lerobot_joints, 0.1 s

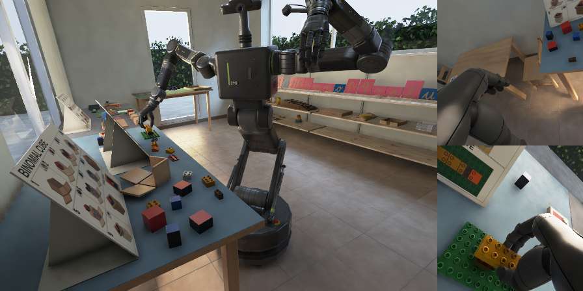R joints 48 124 -103 115 -9 -13 121, 161 -617 797, 0 0 -100, 81 -58 0, 25, tips 15 25 124, 22 66 125, 6 66 125, -10 42 56, -22 42 51. L joints 87 76 -38 123 86 -102 42, 375 340 1129, 0 0 -100, -100 0 0, 96, tips 15 12 123, 21 -106 124, 4 -106 125, -13 -107 122, -28 -104 102. Torso joints 252. Base. Camera 1168 445 1146, -82 -46 -34, -46 88 -6
{"right_j1.pos": 47.7, "right_j2.pos": 123.5, "right_j3.pos": -103.1, "right_j4.pos": 115.0, "right_j5.pos": -8.7, "right_j6.pos": -12.8, "right_j7.pos": 121.2, "right_grip.pos": 26, "right_thumb_x.pos": 15.3, "right_thumb_y.pos": 25.4, "right_thumb_z.pos": 124.0, "right_index_x.pos": 22.4, "right_index_y.pos": 65.7, "right_index_z.pos": 125.2, "right_middle_x.pos": 6.3, "right_middle_y.pos": 65.7, "right_middle_z.pos": 124.8, "right_ring_x.pos": -10.4, "right_ring_y.pos": 42.4, "right_ring_z.pos": 56.0, "right_little_x.pos": -22.0, "right_little_y.pos": 41.5, "right_little_z.pos": 50.8, "left_j1.pos": 87.0, "left_j2.pos": 76.5, "left_j3.pos": -38.3, "left_j4.pos": 123.2, "left_j5.pos": 86.3, "left_j6.pos": -101.8, "left_j7.pos": 41.8, "left_grip.pos": 100, "left_thumb_x.pos": 15.0, "left_thumb_y.pos": 12.0, "left_thumb_z.pos": 123.1, "left_index_x.pos": 21.1, "left_index_y.pos": -105.7, "left_index_z.pos": 124.2, "left_middle_x.pos": 4.0, "left_middle_y.pos": -106.2, "left_middle_z.pos": 125.3, "left_ring_x.pos": -12.5, "left_ring_y.pos": -106.9, "left_ring_z.pos": 121.5, "left_little_x.pos": -28.1, "left_little_y.pos": -104.4, "left_little_z.pos": 102.2, "t1.pos": 252.3, "forward.pos": 0.0, "left.pos": 0.0, "turn_left.pos": 0.0}

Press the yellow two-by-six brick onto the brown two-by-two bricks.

{"right_j1.pos": 47.7, "right_j2.pos": 123.2, "right_j3.pos": -103.2, "right_j4.pos": 114.8, "right_j5.pos": -8.7, "right_j6.pos": -13.0, "right_j7.pos": 121.1, "right_grip.pos": 11, "right_thumb_x.pos": 19.5, "right_thumb_y.pos": 61.8, "right_thumb_z.pos": 109.0, "right_index_x.pos": 20.6, "right_index_y.pos": 46.7, "right_index_z.pos": 118.2, "right_middle_x.pos": 5.4, "right_middle_y.pos": 47.9, "right_middle_z.pos": 116.9, "right_ring_x.pos": -10.6, "right_ring_y.pos": 42.6, "right_ring_z.pos": 55.9, "right_little_x.pos": -21.4, "right_little_y.pos": 41.7, "right_little_z.pos": 51.5, "left_j1.pos": 87.0, "left_j2.pos": 76.5, "left_j3.pos": -38.3, "left_j4.pos": 123.2, "left_j5.pos": 86.3, "left_j6.pos": -101.9, "left_j7.pos": 41.9, "left_grip.pos": 100, "left_thumb_x.pos": 15.0, "left_thumb_y.pos": 12.0, "left_thumb_z.pos": 123.1, "left_index_x.pos": 21.1, "left_index_y.pos": -105.7, "left_index_z.pos": 124.2, "left_middle_x.pos": 4.0, "left_middle_y.pos": -106.2, "left_middle_z.pos": 125.3, "left_ring_x.pos": -12.6, "left_ring_y.pos": -106.9, "left_ring_z.pos": 121.5, "left_little_x.pos": -28.2, "left_little_y.pos": -104.4, "left_little_z.pos": 102.2, "t1.pos": 252.3, "forward.pos": 0.3, "left.pos": 0.0, "turn_left.pos": 0.0}
